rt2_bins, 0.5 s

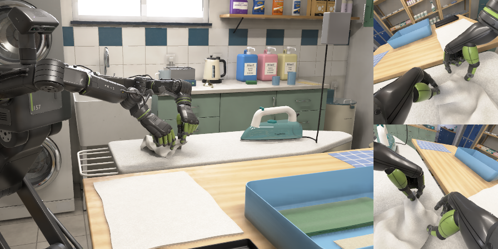R 564 130 45, -5 34 -94, 100 0 -6, 27, tips 15 18 125, 15 76 126, 7 44 74, -10 40 66, -21 39 59. L 584 215 51, -16 -23 -96, -84 54 1, 0, tips 15 -50 124, 15 -65 125, 7 -46 64, -10 -43 56, -22 -42 51. Camera 1248 -1046 462, -44 87 -24, 89 45 1

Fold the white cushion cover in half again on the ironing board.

0 131 127 108 128 128 128 183 128 128 128 128 128 128 128 128 128 128 128 128 128 128 128 128 128 128 128 128 128 255 128 128 128 128 128 128 128 128 128 128 128 128 128 128 128
